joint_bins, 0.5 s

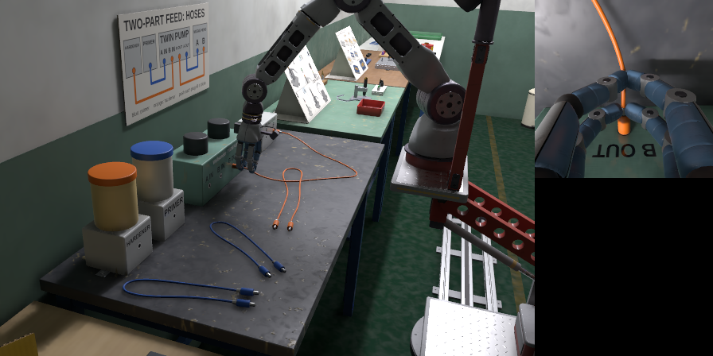R joints -21 41 103 -2 33 -69, 815 202 56, 6 1 -100, -1 100 1, 0, tips 19 -1 146, 18 7 148, -18 8 146, -18 -9 146. Torso joints 430. Base. Camera 280 1584 654, 29 -87 -39, -94 -33 4

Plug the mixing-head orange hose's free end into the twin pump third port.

127 126 133 128 125 129 0 128 113 140 128 150 145 128 149 144 128 107 143 128 128 128 128
